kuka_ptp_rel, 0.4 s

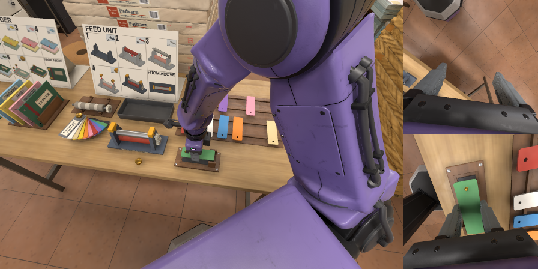R joints 152 -15 12 126 24 -28 134, 388 -151 61, 0 0 -100, 82 -57 0, 39. L joints 170 -10 -36 119 36 -70 -24, 371 416 253, 0 0 -100, 0 100 0, 94. Torso joints 717. Base. Head -27 56. Camera 113 -32 617, 50 -25 -83, -45 -89 0

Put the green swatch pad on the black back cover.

R: PTP_REL {A1 -2.94, A2 -0.41, A3 -0.26, A4 -0.72, A5 -0.21, A6 2.57, A7 -1.03}
R: GRIP(34.3)
